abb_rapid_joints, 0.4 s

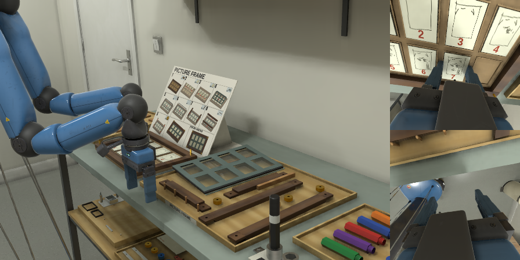R joints 26 9 104 0 -113 -48, 442 -394 941, 0 0 -100, 36 -93 0, 94. L joints -24 12 89 0 -101 44, 470 40 876, 0 0 -100, 34 -94 0, 55. Torso joints 761. Base. Camera 365 -1520 1470, 19 93 -31, 97 -22 -5
T_ROB_R: MoveAbsJ [26.3,9.5,103.6,0.2,-112.9,-47.7], vmax, fine, tool0;
T_ROB_R: g_MoveTo 94.0;
T_ROB_L: MoveAbsJ [-24.1,11.5,89.1,0.2,-100.8,44.1], vmax, fine, tool0;
T_ROB_L: g_MoveTo 55.3;
Set_torso [761.5];
Set_base [0.0,0.0,0.0];

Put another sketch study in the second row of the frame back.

T_ROB_L: MoveAbsJ [-24.1,11.6,89.0,0.2,-100.7,44.1], vmax, fine, tool0;
T_ROB_L: g_MoveTo 70.3;
Set_base [0.1,0.0,0.0];
